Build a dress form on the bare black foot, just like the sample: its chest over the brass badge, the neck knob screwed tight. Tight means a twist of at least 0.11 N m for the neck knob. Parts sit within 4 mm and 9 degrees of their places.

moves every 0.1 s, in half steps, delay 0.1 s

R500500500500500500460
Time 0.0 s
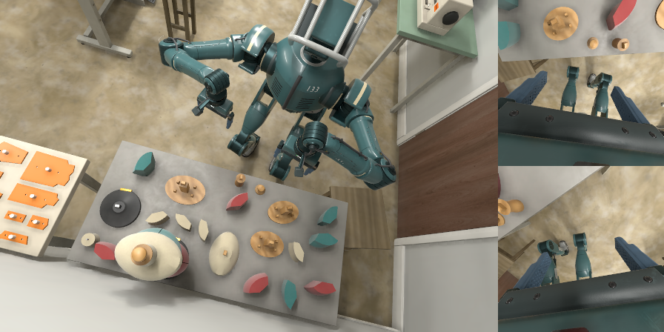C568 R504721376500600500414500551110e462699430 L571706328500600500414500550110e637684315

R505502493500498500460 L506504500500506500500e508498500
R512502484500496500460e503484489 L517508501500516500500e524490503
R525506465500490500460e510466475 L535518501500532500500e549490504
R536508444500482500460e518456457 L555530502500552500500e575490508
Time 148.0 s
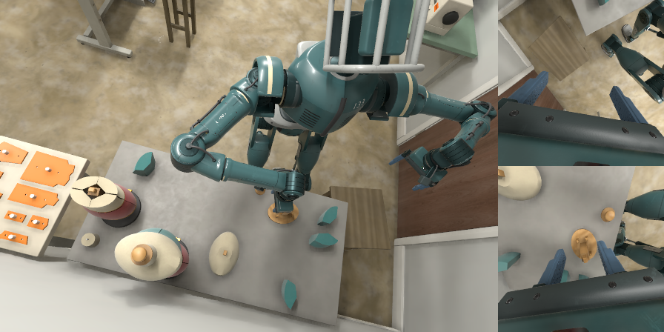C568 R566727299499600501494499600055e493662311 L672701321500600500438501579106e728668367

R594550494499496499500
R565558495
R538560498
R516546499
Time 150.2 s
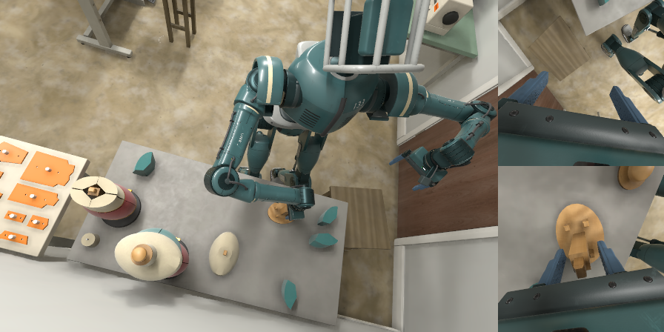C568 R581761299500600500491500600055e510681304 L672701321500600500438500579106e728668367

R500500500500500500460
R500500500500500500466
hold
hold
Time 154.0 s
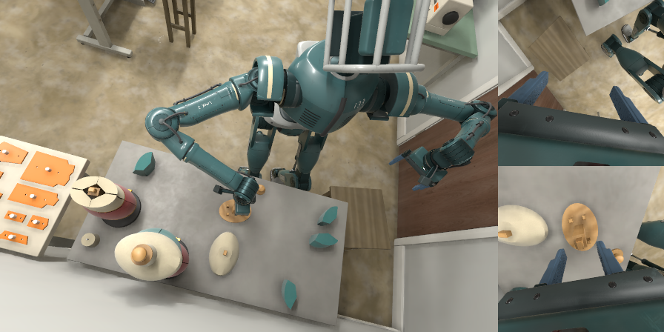C568 R529743299500600500499500600052e468669338 L672701321500600500439500579106e728667367

R500500500
hold
R500502500
R500514497
R500530497
R500546497
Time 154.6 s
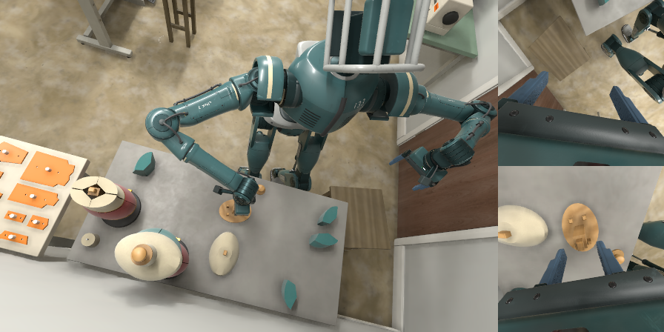C568 R529745299500600500499500600052e468669338 L672701321500600500438500579106e728667367

R500552497
R501552499
R501548499
R500536500
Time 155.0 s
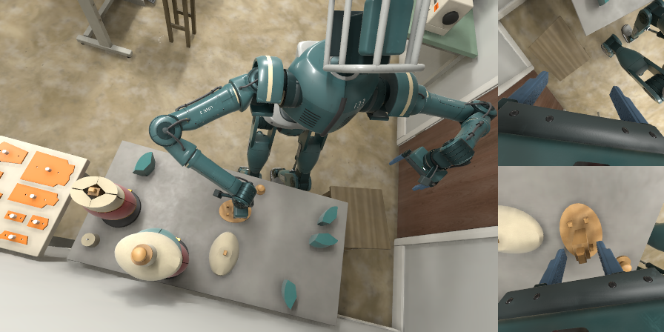C568 R529757298500600500499500600052e470674335 L672701321500600500438500579106e728667367

R500524500
hold
hold
R501500499500500500460
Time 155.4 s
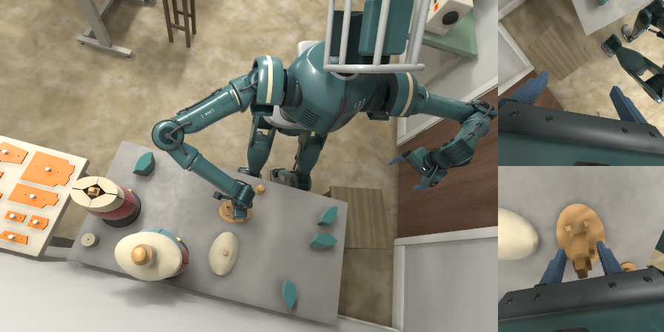C568 R529761298500600500499500600052e471675334 L672701321500600500438500579106e728667367

R501500499500500500460
R500500500500500500463
hold
hold
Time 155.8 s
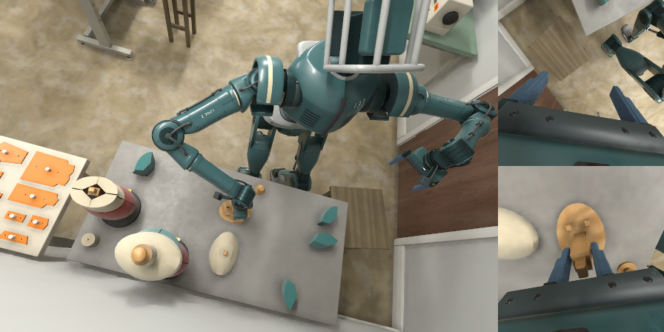C568 R530761298500600500499500600025e471675334 L672701321500600500438500579106e728667367

hold
hold
hold
R499486501
R499470501
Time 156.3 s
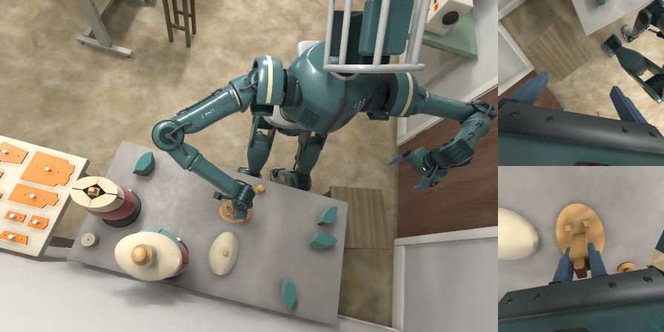C568 R529760298500600500499500600023e471675334 L672701320500600500438500579106e728668367

R494454503
R484444503e485470522
R463426501500502500500
R442414498
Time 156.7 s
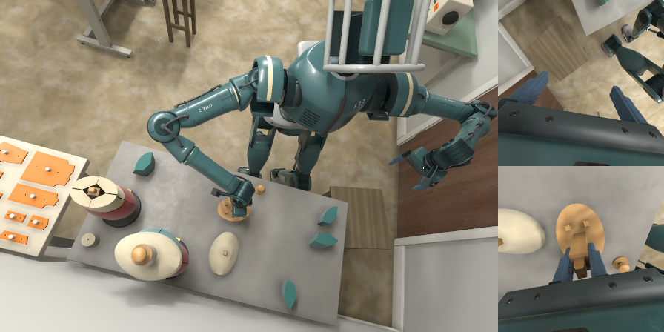C568 R525748299500600499499501600023e467669340 L672701320500600500438500579106e728668367

R424410498500504500500
R411416499
R405422502501504501500
R402426502
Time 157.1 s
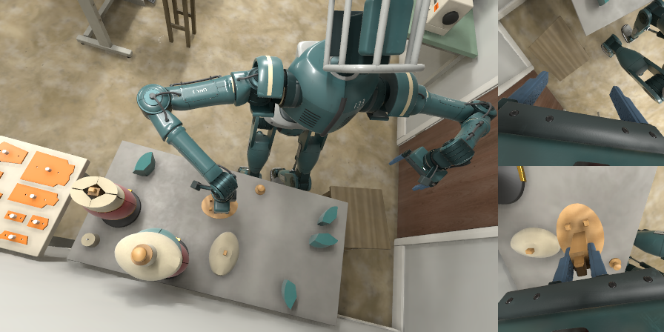C568 R509731298500600499501501600024e462666353 L672701321500600500439500579106e728668367

R400426499501502501500
R397426498500504500500
R397426498500504500500
R395424500501504501500
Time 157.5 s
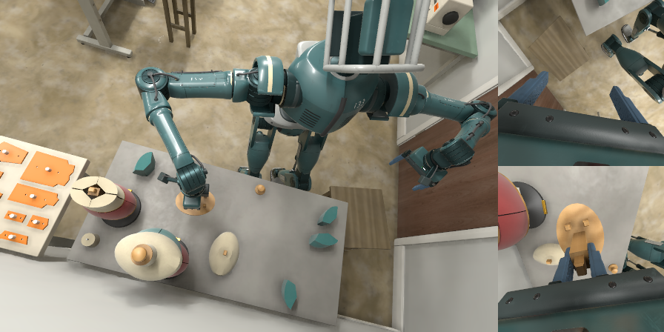C568 R485713298501600500504500600023e459666369 L672701321500600500438500579106e728668367

R401424497501504501500
R405426496
R405432499500504503500
R405438502500504503500
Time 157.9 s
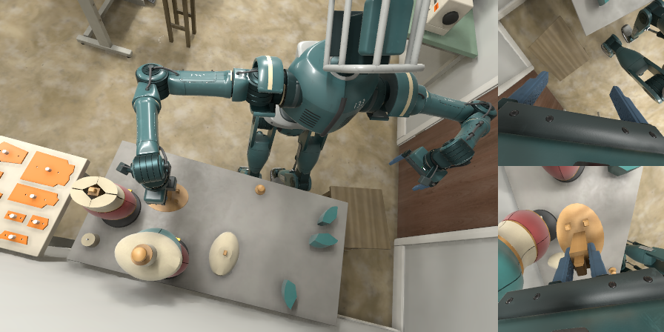C568 R463697298501600500507500600023e459665370 L672701321500600500438500579106e728668367

R415450501501504501500
R426462499
R435470496500502503500
R439472498500504503500
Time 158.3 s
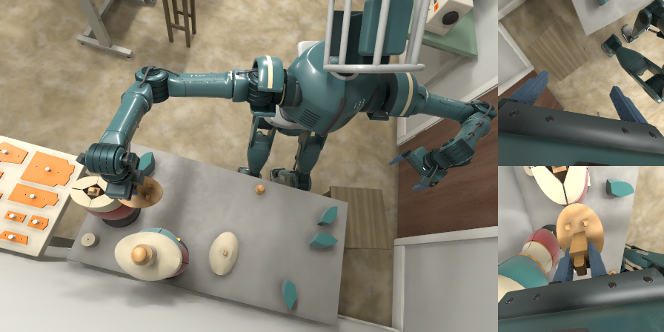C568 R447688298501600500509500600023e459663366 L672701320500600500438500579106e728668367

R431470500
R408466502499504501500e509472465
R397468501499504501500e512454460
R406480503500504503500
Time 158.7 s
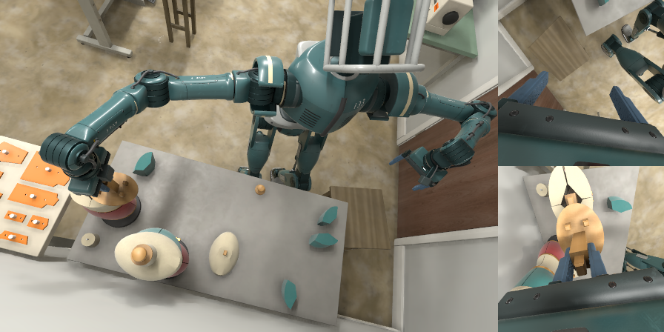C568 R428681298502600500511500599023e461657359 L672701321500600500439501579106e728668367

R423498504501504504500
R449526503
R470538503
R487534501
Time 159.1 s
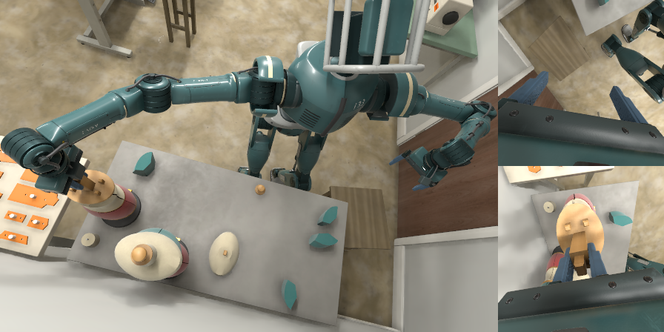C568 R416685299500600500513500599023e463654353 L672701320500600500438501579106e728668367

R496524498
hold
R501502499
hold
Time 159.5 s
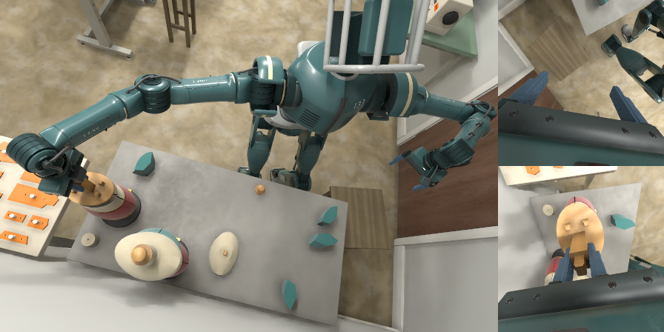C568 R416688299500600500513500599023e462656354 L672701320500600500438500579106e728668367

hold
hold
R501498499500502500500
hold
R501502499
